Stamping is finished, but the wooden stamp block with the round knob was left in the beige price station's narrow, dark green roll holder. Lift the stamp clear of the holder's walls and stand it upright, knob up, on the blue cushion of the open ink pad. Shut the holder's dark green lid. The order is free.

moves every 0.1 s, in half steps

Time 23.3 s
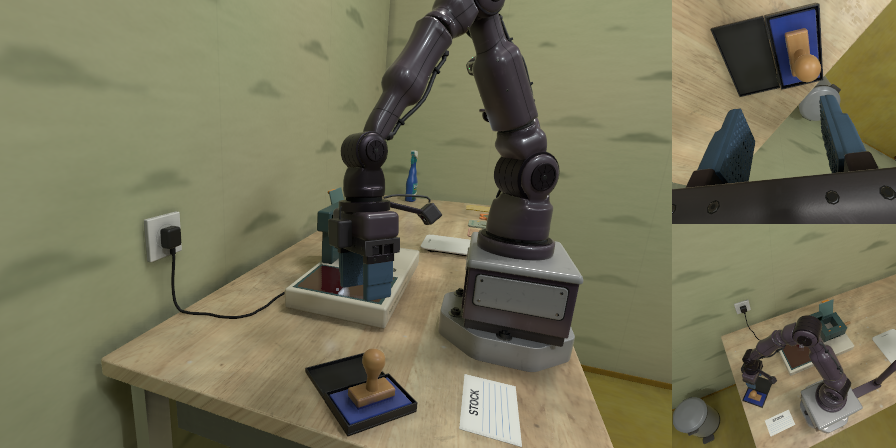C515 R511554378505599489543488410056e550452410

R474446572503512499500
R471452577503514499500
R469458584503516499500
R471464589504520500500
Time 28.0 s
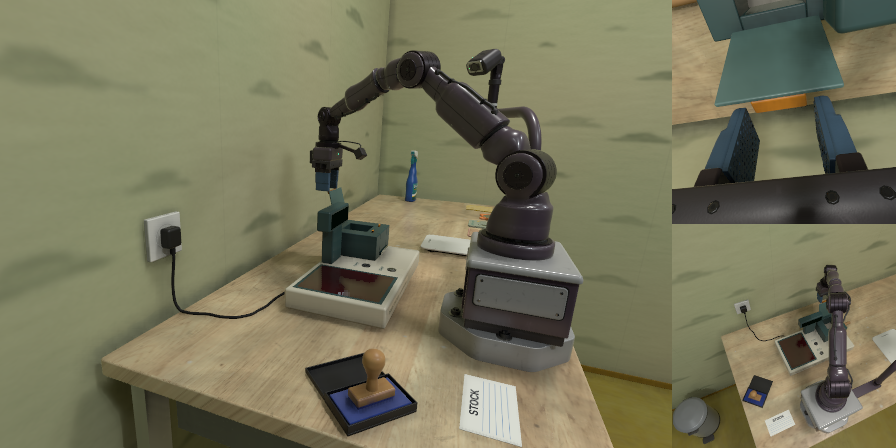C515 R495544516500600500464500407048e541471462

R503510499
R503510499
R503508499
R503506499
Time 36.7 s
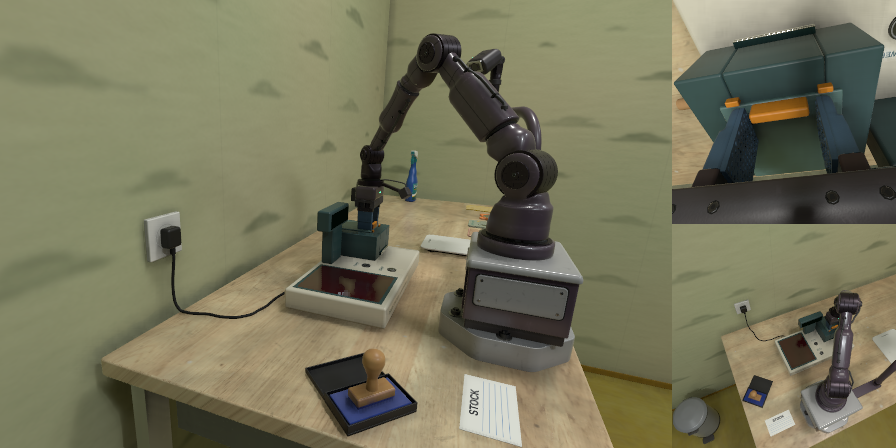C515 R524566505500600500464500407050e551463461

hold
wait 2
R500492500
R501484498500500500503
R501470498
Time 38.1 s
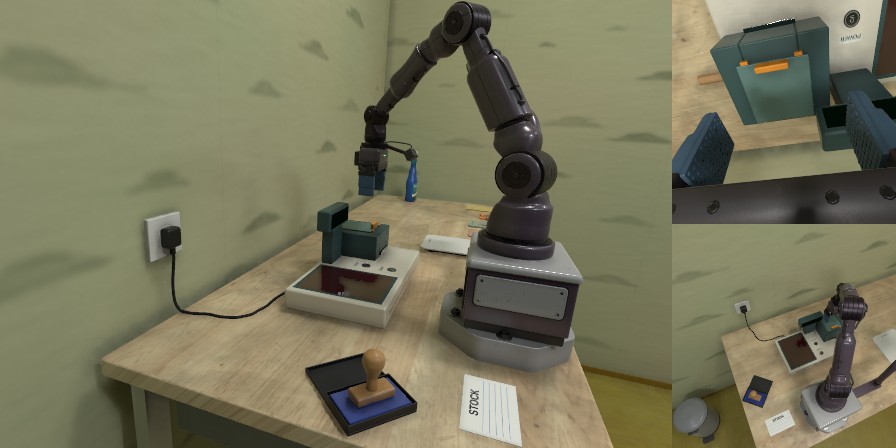C515 R525540501500600500464500407094e559452449

R503452479500500500500
R503456479
R503460479
R503472483
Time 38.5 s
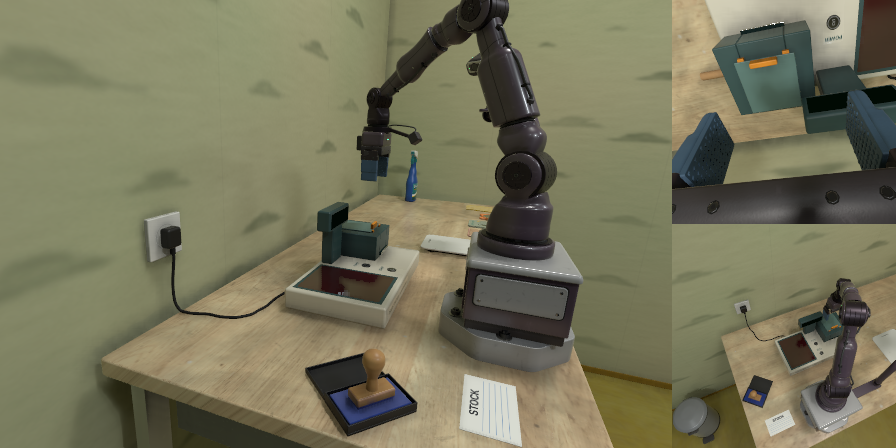C515 R526531496500600500464500407094e564448442

R501482489
hold
R501498498
R500500500
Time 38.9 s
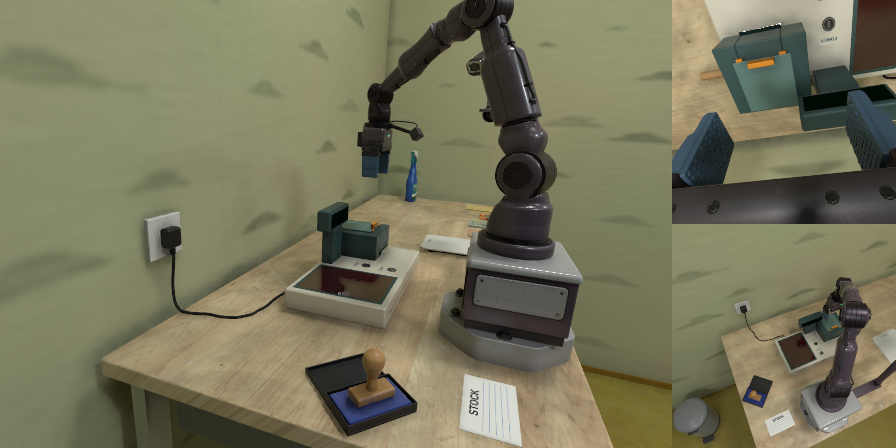C515 R526530495500600500464500407094e565448441

hold
hold
hold
hold
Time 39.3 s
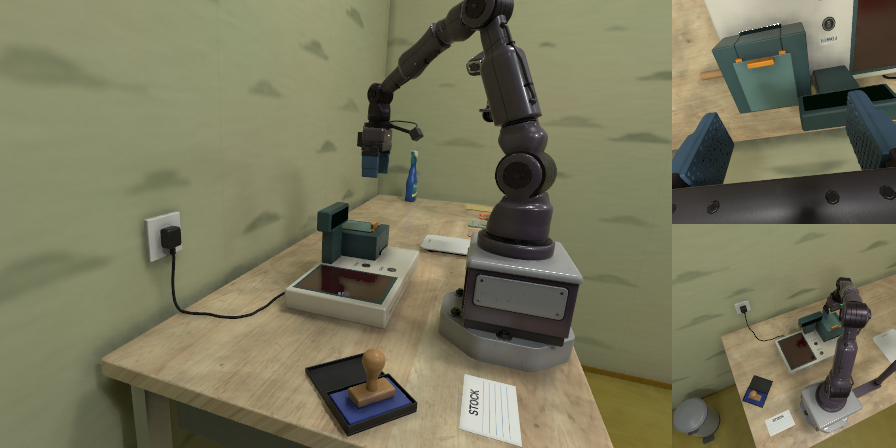C515 R526530495500600500464500407094e565448441

hold
hold
hold
hold
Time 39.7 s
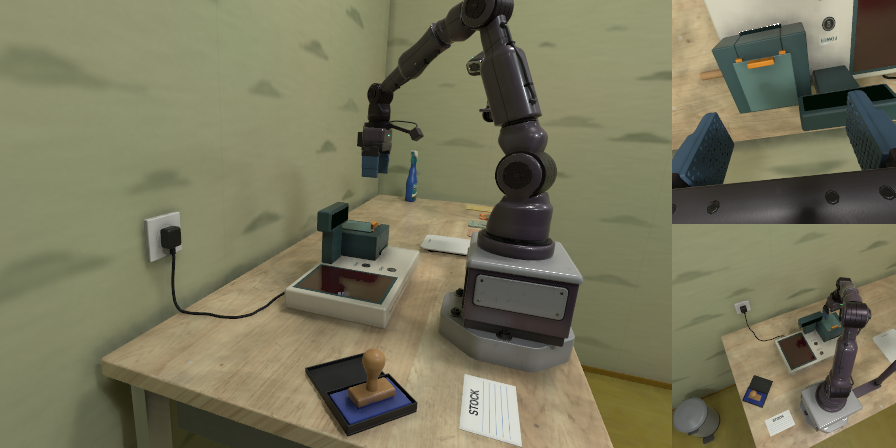C515 R526530495500600500464500407094e565448441

done
